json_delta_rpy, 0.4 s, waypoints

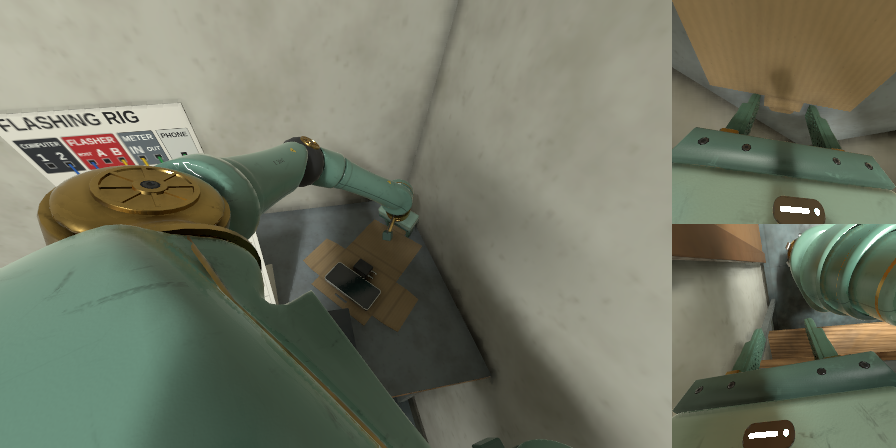R 251 -112 861, 0 1 -100, -94 34 0, 56. L 582 361 815, 36 8 -93, -21 98 0, 64. Base. Head 53 48. Camera 92 62 1438, 40 53 -75, 80 -60 0

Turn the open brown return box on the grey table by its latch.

{"right": {"position": {"x": 0.2, "y": 0.1, "z": -0.1}}, "left": {"position": {"x": 0.6, "y": -1.7, "z": 2.9}, "rotation": {"roll": -0.1, "pitch": 0.0, "yaw": 0.2}, "grip": 0.60}, "base": {"forward": 0.1, "left": -0.1, "turn_left": 0.0}}
